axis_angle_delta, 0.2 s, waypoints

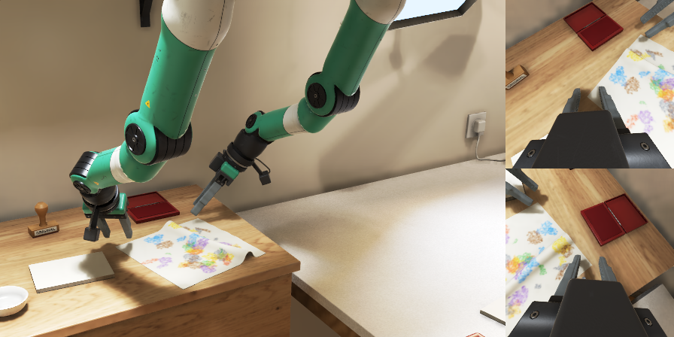R 436 -108 896, 43 43 -79, 71 -71 0, 36. L 435 108 897, 43 -44 -79, -71 -71 1, 36. Base. Camera -707 773 1518, 69 -64 -34, -68 -74 1

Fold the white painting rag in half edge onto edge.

right position: 0.0 0.0 -0.4
left position: 0.0 0.0 -0.5; rotation: 0.74 -0.61 -0.30 0.1
base: 0.0 0.0 0.0
